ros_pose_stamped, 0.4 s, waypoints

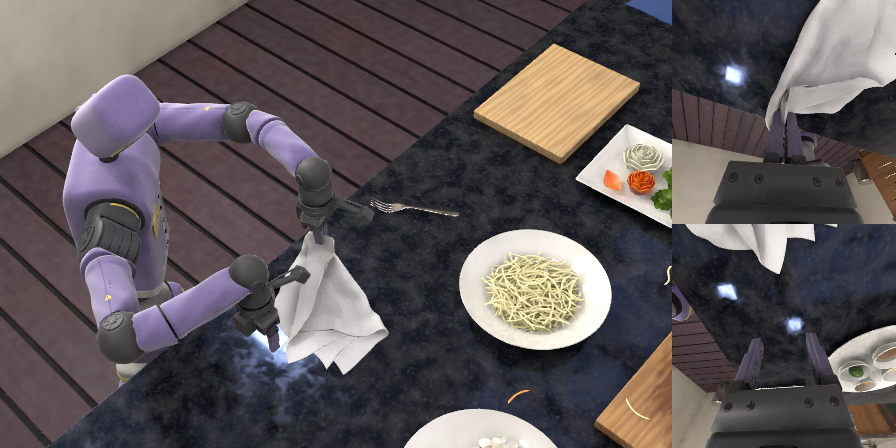R 312 -302 153, -1 0 -100, 71 -71 0, 50. L 417 -56 125, 0 0 -100, -48 -88 0, 2. Camera 503 -1168 1440, -3 66 -75, 100 -3 -6
right_pose: {position: {x: 0.3117, y: -0.3022, z: 0.1534}, orientation: {x: 0.924, y: 0.382, z: -0.004, w: 0.001}}
right_gripper: {position: 0.0498}
left_pose: {position: {x: 0.4172, y: -0.0564, z: 0.1250}, orientation: {x: 0.969, y: -0.246, z: -0.002, w: 0.002}}
left_gripper: {position: 0.0022}

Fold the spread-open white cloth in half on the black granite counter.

right_pose: {position: {x: 0.3115, y: -0.3023, z: 0.1534}, orientation: {x: 0.924, y: 0.382, z: -0.004, w: 0.001}}
left_pose: {position: {x: 0.4366, y: -0.0236, z: 0.1110}, orientation: {x: 1.000, y: 0.012, z: 0.002, w: 0.000}}
left_gripper: {position: 0.0007}
